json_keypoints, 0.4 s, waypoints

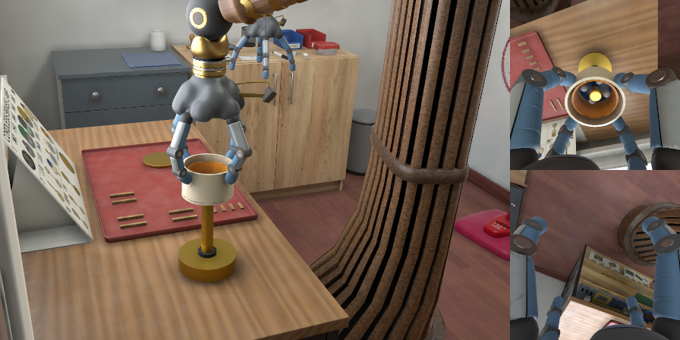R 297 -499 160, 0 0 -100, 0 100 0, 195, tips 0 -110 179, 109 0 179, 0 109 179, -109 0 179. L 505 517 228, 0 0 -100, -71 70 0, 93, tips 0 57 178, 57 1 178, 0 -56 178, -57 0 178. Base. Camera 521 1506 681, -10 -90 -42, -100 9 4
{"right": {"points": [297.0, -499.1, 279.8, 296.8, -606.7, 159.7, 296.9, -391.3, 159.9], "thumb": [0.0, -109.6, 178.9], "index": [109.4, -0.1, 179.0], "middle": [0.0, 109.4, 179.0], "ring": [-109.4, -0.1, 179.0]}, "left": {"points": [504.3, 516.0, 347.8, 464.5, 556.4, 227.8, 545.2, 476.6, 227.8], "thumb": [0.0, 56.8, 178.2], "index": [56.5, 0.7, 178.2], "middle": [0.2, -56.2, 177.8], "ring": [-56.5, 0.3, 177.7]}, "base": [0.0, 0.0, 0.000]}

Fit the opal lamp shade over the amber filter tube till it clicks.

{"right": {"points": [297.3, -499.1, 280.1, 297.0, -606.6, 160.0, 297.1, -391.2, 160.3], "index": [109.3, -0.1, 179.0], "middle": [0.0, 109.3, 179.0], "ring": [-109.3, -0.1, 179.0]}, "left": {"points": [504.3, 516.5, 342.3, 469.3, 551.2, 222.3, 539.3, 481.7, 222.3], "thumb": [0.0, 48.6, 176.4], "index": [43.8, 0.2, 175.4], "middle": [-0.5, -45.2, 175.7], "ring": [-45.1, 1.3, 175.5]}, "base": [0.1, 0.0, 0.000]}
